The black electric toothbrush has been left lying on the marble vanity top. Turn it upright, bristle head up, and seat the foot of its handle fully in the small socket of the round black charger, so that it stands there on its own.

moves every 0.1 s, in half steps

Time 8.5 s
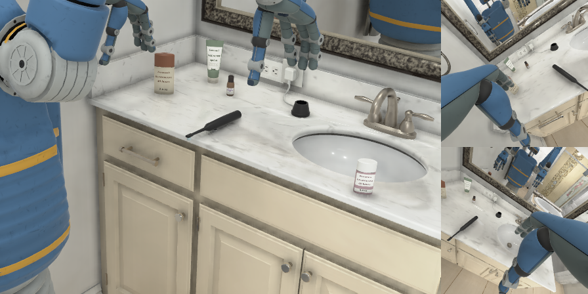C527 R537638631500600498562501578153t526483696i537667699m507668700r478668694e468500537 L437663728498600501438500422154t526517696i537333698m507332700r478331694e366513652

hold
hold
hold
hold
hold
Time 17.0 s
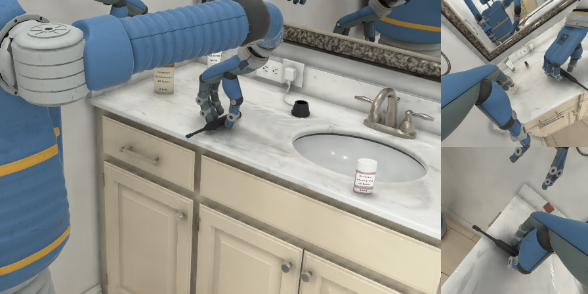C527 R508706710507600503421504562041t527543697i537609699m507613699r478613694e513599595 L437663728499600501438500422154t526517696i537333698m507332700r478331694e366513652

Rt499494501
Ri500501500
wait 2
R496492496
R495492494
hold
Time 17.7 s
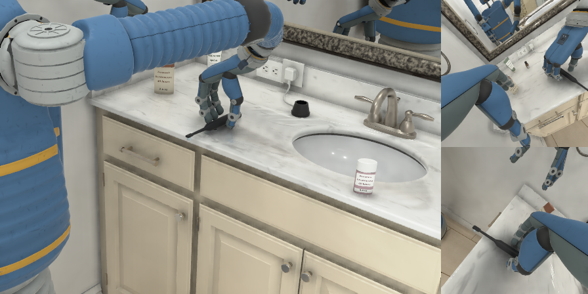C527 R508705710507600503421504562048t526538698i537611700m507612700r478613694e513599594 L437663728499600501438500422154t526517696i537333698m507332700r478331694e366513652

hold
hold
R499496499t500501500m500499500r500499500
R500500500t500502500i500499500r500495500
R499502501500502500500t501508499i500496499m500498499
Rt500501500i500499500m500499500
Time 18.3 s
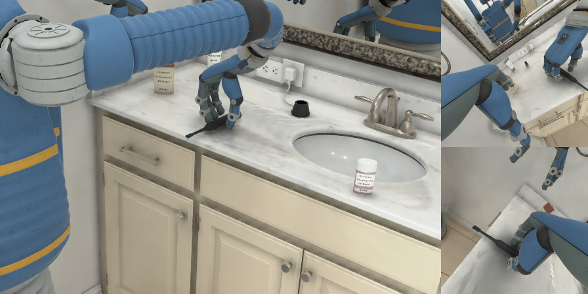C527 R508706710507600503421504562044t527540698i537610699m507611699r478609694e513599594 L437663728499600501438500422154t526517696i537333698m507332700r478331694e366513652

Rt500507498i500496499m500497499
Rt500500501i500499501m500498501
Rt500501500i500500501m499500500r500498500
Rt500506499i500497499m500498499r500497500
Rt500503500i500494500m500495500r500495500
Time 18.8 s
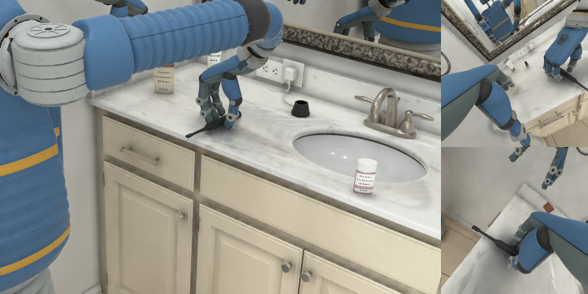C527 R508706711507600503422504562037t527545697i537608700m507609699r478606694e513599595 L437663728499600501438500422154t526517696i537333698m507332700r478331694e366513652

Ri500495500m500496500r500495500
Rt500500501m500496501r500495500
Rt500502501i500495500m500495500r500495500
Rt500503500r500495500
Rt500504500i500495500m500495500r500495500
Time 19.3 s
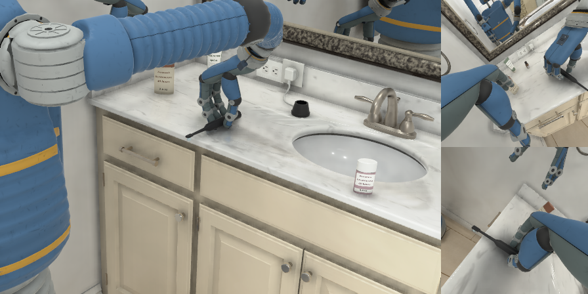C527 R508706711507600503422504562026t527548698i537600700m507601699r478598694e513599595 L437663728499600501438500422154t526517696i537333698m507332700r478331694e366513652

Rt500499500i500495500m500495500r500495500
Ri500500499m500495500r500499500
Rt500506498i500497499m500500499r500499500
Rt501516496i500495498m500500499r500498499
Rt501523494i500490497m500497498
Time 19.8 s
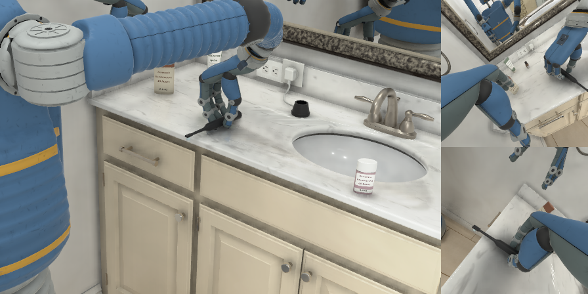C527 R508706711507600503422504562024t527548698i537597699m507598699r478595694e513599595 L437663728499600501438500422154t526517696i537333698m507332700r478331694e366513652

Ri500489497m500495498r500497499
Rt501519495
Ri499488496
hold
hold
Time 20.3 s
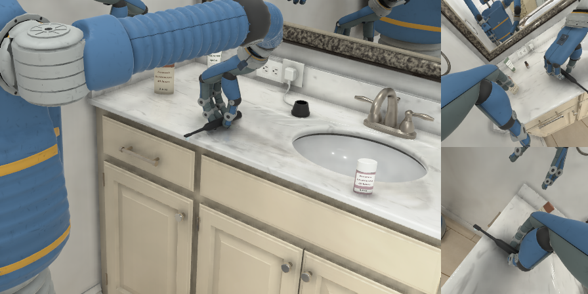C527 R508706711507600503422504562021t527551698i537598699m507598699r478594694e513599595 L437663728499600501438500422154t526517696i537333698m507332700r478331694e366513652

hold
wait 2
R497488497
R497476497500502500500
R503454497502510509500
R511434498505518520500
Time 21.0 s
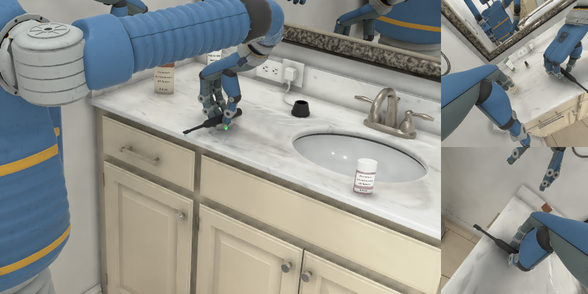C527 R508704711506600503423503563021t527551698i537598699m507598699r478594694e513597594 L437663728498600501438500422154t526517696i537333698m507332700r478331694e366513652

R521420499507526529500
R525420501507528531500
R520440501503522524500
R508466500502512514500
hold
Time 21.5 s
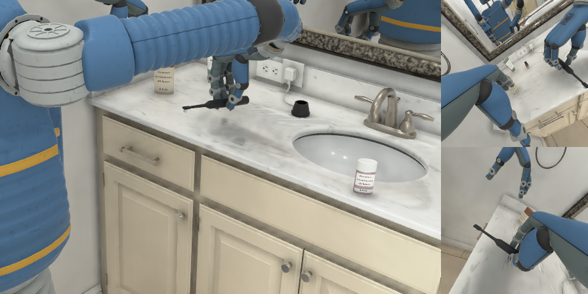C527 R511691711489599507434488574021t527551698i537598699m507598699r478594694e519596587 L437663728498600501438500422154t526517696i537333698m507332700r478331694e366513652

R496494498
hold
hold
hold
R506488500501508507500
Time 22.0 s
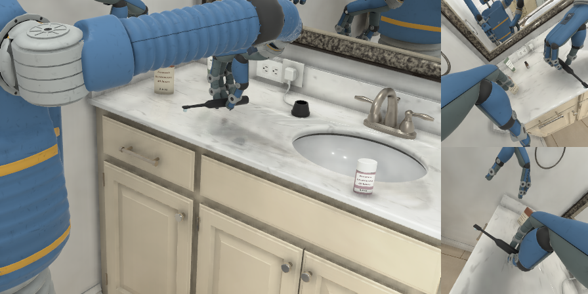C527 R511690712489599507435488575021t527551698i537598699m507598699r478594694e519596587 L437663728499600501438500422154t526517696i537333698m507332700r478331694e366513652

R515480502504514516500
R530468505505524526500
R538464509507528531500
R548462510507532534500
R552460515508534536500t500519494
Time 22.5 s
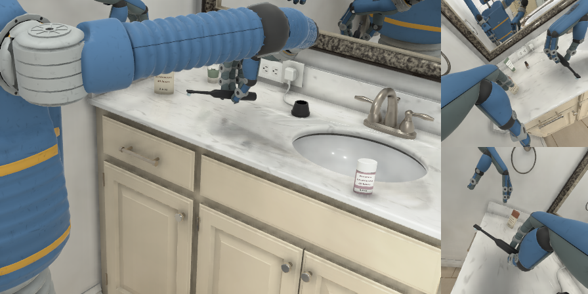C527 R517685714472595513452474584021t527551698i537598699m507598699r478594694e522601583 L437663728499600501438500422154t526517696i537333698m507332700r478331694e366513652

R556462516507534537500
R557462518510534537500
R557464518508534536500
R560466518508534536500
R563470518508536536500
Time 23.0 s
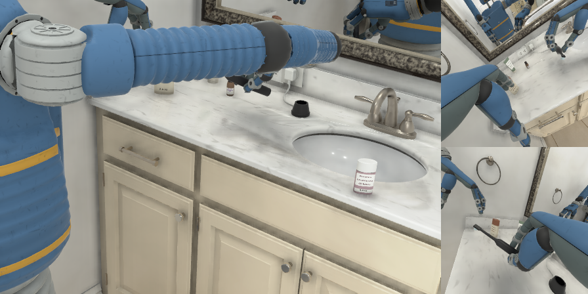C527 R528677719453584527481461590021t527551697i537598699m507598699r478594694e523609581 L437663728499600501438500422154t526517696i537333698m507332700r478331694e366513652

R566472518508536536500
R564476520508536536500
R566476521507534537500
R563478521507534537500
R560478518508534536500t499518495i500487496
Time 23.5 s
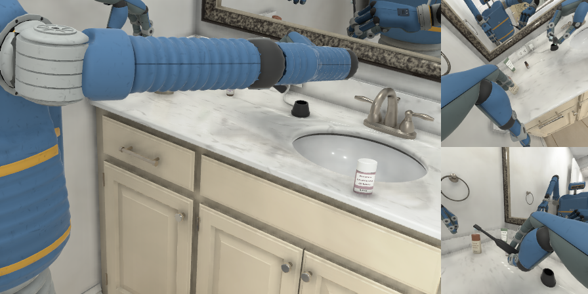C527 R542672725440568543513456589021t527551697i537598699m507598699r478594694e521618583 L437663728498600501438500422154t526517696i537333698m507332700r478331694e366513652

R556482516508536536500
R557486515508536536500
R556490516508536536500
R553494516508536536500
R549496518507536537500
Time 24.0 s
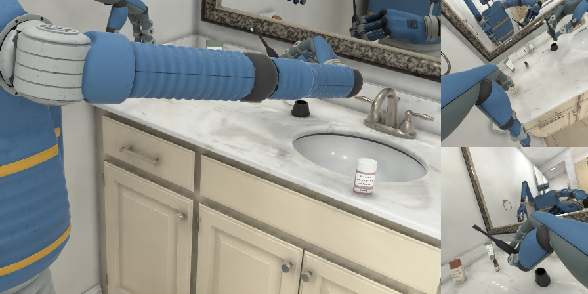C527 R555670730437550560544459580021t526550698i537597699m507598699r478594694e518627584 L437663728498600501438500422154t526517696i537333698m507332700r478331694e366513652

R549498515507536537500
R546500512507536537500
R542504510508536536500
R538508509507536534500
R532510508506536536500
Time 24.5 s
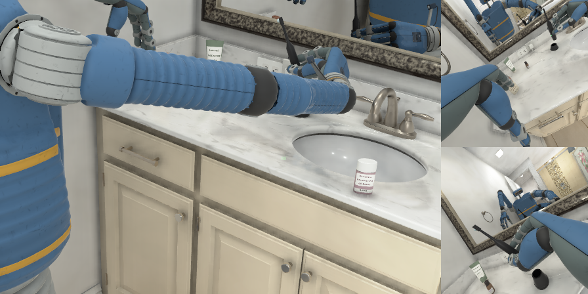C527 R567670735443530577571471564021t526550698i537597699m507598699r478594694e518633581 L437663728499600501438500422154t526517696i537333698m507332700r478331694e366513652

R527512508507536537500e497550476
R521518505507536537500e492558477
R515522505507536537500
R513524505508536536500
R504522504507530531500
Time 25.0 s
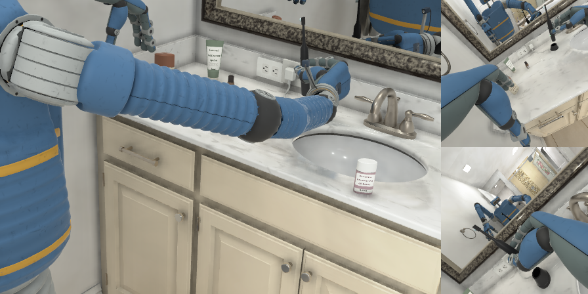C527 R573673737456516589588487546021t526550698i537597699m507598699r478594694e520643572 L437663728499600501438500422154t526517696i537333698m507332700r478331694e366513652

R499520501506524524500
R494512500504514516500
hold
hold
R490494498501500501500
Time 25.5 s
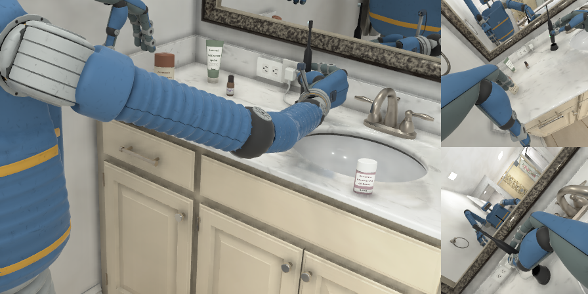C527 R574676738465509593593497536021t526550698i537597699m507598699r478594694e517652569 L437663728498600501438500422154t526517696i537333698m507332700r478331694e366513652

hold
hold
R486498499500500503500
R483500499t501518495r500497499
R482504501500500503500
R486508499
